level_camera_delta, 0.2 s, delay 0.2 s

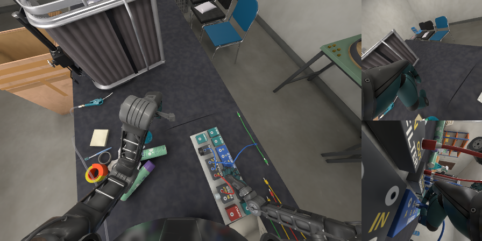R 315 825 7, 17 45 87, -98 0 19, 0, tips 14 37 105, 18 59 107, 7 45 62, -10 43 56. L -91 475 235, 0 100 0, 0 0 -100, 11, tips 18 -28 106, 18 -65 107, 6 -43 75, -10 -41 66. Base. Head 0 69. Camera 895, 0 93 36, 100 0 0

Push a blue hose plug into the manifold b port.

R503503494499500500501t505516490i504483489m500500500r500501499 L500500499500500500501t500501500i500500500m500500500r500500500 B500500500
